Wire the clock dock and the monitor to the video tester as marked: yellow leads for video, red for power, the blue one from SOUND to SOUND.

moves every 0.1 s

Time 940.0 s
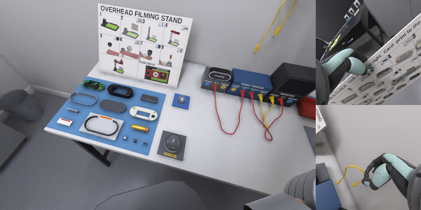C555 R607537381496600499481500598000t514529591i517539591m506537558e603527296 L356638141501600499597499524000t514462604i517453604m505453605e445567133 E486546

B473514500
B462520500
B453525499
B449527499
B448528500
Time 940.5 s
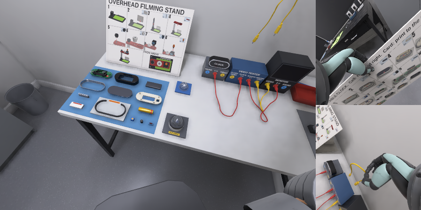C555 R607536381496600499481500598000t514529591i517539591m506537558e604527296 L356639141501600500597499524000t514462604i517453604m505453605e445567134 E486546

B450527500
B455523500
B464519500
B474514500
B486507500
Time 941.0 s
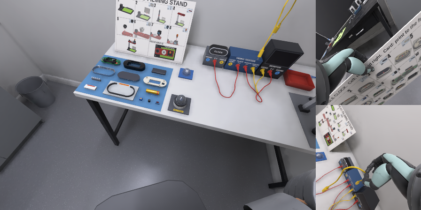C554 R607536382496600500481499598000t514529591i517539591m506537558e604527299 L356639142502600500597498524000t514462604i517453605m505453605e446568136 E486546

hold
hold
hold
hold
hold
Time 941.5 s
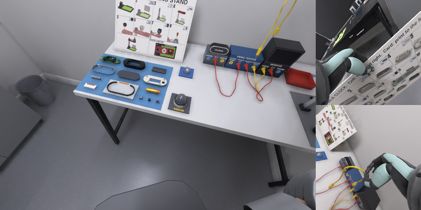C555 R607537381496600499481500598000t514529591i517539591m506537558e603527296 L356638141501600500597499524000t514462604i517453605m505453605e445567133 E486546

hold
hold
hold
hold
hold
